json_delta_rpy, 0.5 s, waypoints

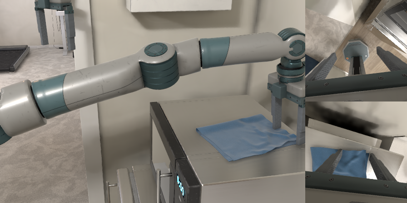R 612 -814 17, 11 -11 -99, -60 -80 2, 87. L 438 -67 208, 0 0 -100, 0 -100 0, 128. Camera -246 -932 442, 76 52 -39, 57 -82 0

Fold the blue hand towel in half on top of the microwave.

{"right": {"position": {"x": -4.1, "y": -4.5, "z": 2.2}, "rotation": {"roll": -0.5, "pitch": 0.3, "yaw": 1.0}}, "left": {"position": {"x": 0.2, "y": -0.7, "z": -0.1}, "rotation": {"roll": 0.1, "pitch": 0.0, "yaw": 0.0}}}
